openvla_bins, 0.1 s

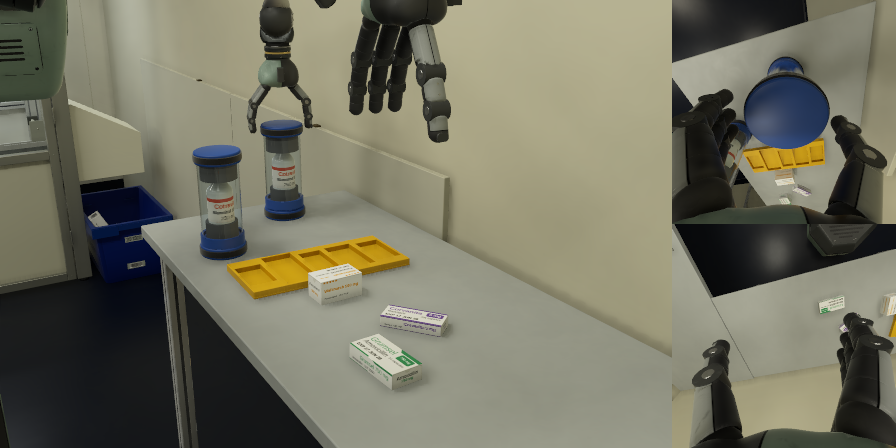R 69 -115 734, 1 94 34, -34 -31 89, 126, tips 0 -75 145, 23 74 147, 0 74 147, -23 74 147. L -130 -234 1687, 1 95 32, 98 -7 17, 113, tips 0 66 145, 23 -64 147, 0 -65 147, -23 -64 147. Base. Camera 574, -1 -94 -34

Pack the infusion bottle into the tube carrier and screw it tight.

128 128 128 128 128 128 255 128 128 128 128 128 128 128 128 128 128 128 128 128 128 128 128 90 115 228 128 128 128 128 128 128 128 128 128 128 128 128 128 128 128
